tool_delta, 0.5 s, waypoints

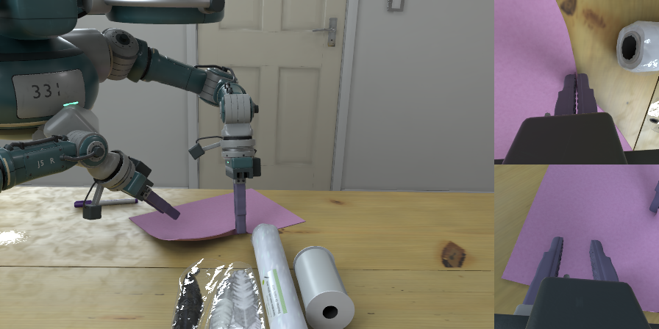R -149 413 884, 49 71 51, 72 0 -69, 30. L -2 435 863, 6 97 -25, 21 -26 -94, 2. Camera 452, 1 33 94, 100 -2 0

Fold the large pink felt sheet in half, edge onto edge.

R500500500501499501500 L499500499500497512502
